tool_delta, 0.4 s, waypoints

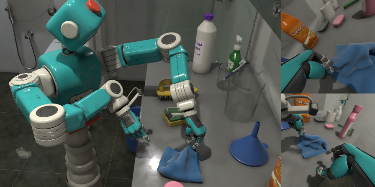R 19 578 605, 54 83 14, 25 -1 -97, 22, tips 10 9 82, 10 53 83, 4 28 49, -7 27 43, -14 26 39. L 153 600 580, -18 97 -18, -75 -1 66, 0, tips 8 -26 81, 11 -36 82, 4 -30 42, -6 -28 37, -14 -28 34. Camera 654, 0 58 82, 100 -1 0

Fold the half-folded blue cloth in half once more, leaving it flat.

R500500500500500500501t500500500i500500500m500500500r501501500l500500500 L490502512501500499500t504487495i501510496m500500500r500500500l500500500
